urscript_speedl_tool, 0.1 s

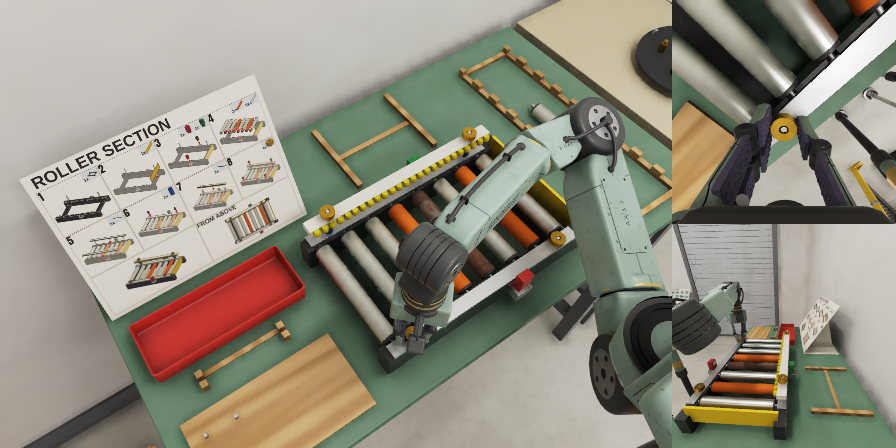R 111 875 359, 0 100 0, 98 0 -20, 26. Base. Camera 1815, -1 84 55, 100 2 0

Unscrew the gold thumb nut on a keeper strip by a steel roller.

speedl(in_tool([0.000, -0.003, 0.003, 0.04, -0.01, -1.00]), a=5)
rq_move(221)
set_base([0.000, 0.000, 0.00])
